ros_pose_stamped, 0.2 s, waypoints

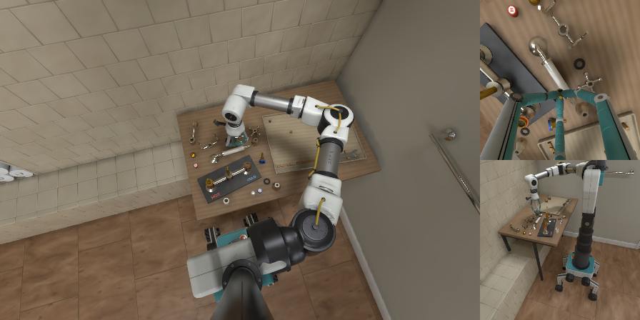R 511 -144 868, -1 0 -100, 51 -86 0, 3, tips 0 -8 198, 8 5 199, -6 3 199. Base. Camera 56 -25 1865, 34 -10 -93, -30 -95 0
pose: {position: {x: 0.5113, y: -0.1439, z: 0.8677}, orientation: {x: -0.964, y: -0.266, z: 0.005, w: 0.001}}
gripper: {position: 0.0033}
thumb: {thumb_x: 0.0000, thumb_y: -0.0076, thumb_z: 0.1985}
index: {index_x: 0.0081, index_y: 0.0046, index_z: 0.1993}
middle: {middle_x: -0.0064, middle_y: 0.0034, middle_z: 0.1994}
base: {forward: 0.0000, left: 0.0000, turn_left: 0.000}

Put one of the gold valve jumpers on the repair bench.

pose: {position: {x: 0.5750, y: -0.1329, z: 0.8446}, orientation: {x: -0.993, y: -0.114, z: -0.002, w: -0.003}}
gripper: {position: 0.0000}
thumb: {thumb_x: 0.0000, thumb_y: -0.0007, thumb_z: 0.1958}
index: {index_x: -0.0021, index_y: -0.0008, index_z: 0.1950}
middle: {middle_x: 0.0043, middle_y: -0.0025, middle_z: 0.1947}
base: {forward: 0.0001, left: -0.0002, turn_left: 0.000}
